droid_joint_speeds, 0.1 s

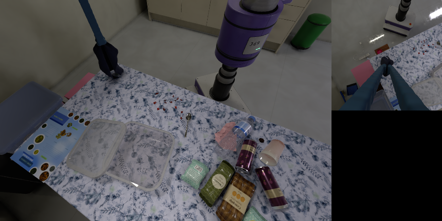R joints 92 48 67 0 65 -13, 4 -862 271, 0 0 -100, 98 20 0, 3. Torso joints 205. Camera 794 -712 720, -52 10 -85, 27 96 -5

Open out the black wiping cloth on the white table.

[0.00, 0.00, 0.00, 0.00, 0.00, 0.00, 0.97, 0.000]
